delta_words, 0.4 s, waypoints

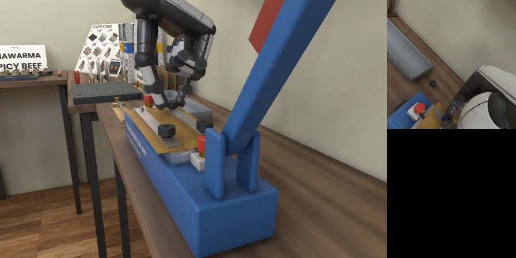R -38 104 507, 0 100 -1, 81 1 58, 5, tips 23 47 176, 22 84 178, 10 64 90, -14 61 79, -31 59 72. Base. Camera 205, 0 31 95, 100 0 0

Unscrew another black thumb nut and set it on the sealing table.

R right 1 near 1 ccw 29 tipleft 1 close 5t498512496i502487496m500500500r500500500l501500500 B500500500
